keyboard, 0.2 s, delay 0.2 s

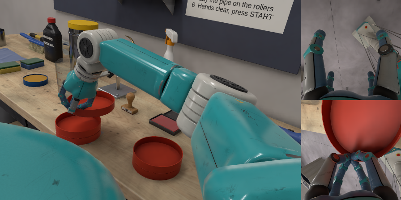R -175 319 597, -38 87 31, 4 35 -94, 1, tips 0 -6 122, 9 0 121, 0 8 122, -7 0 122. L -327 195 334, 0 100 0, 100 0 9, 126, tips 0 73 123, 73 0 123, 0 -73 123, -73 0 123. Camera 1348, 5 42 90, 99 -11 0

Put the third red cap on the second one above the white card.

R> a8 f11 w3 x1
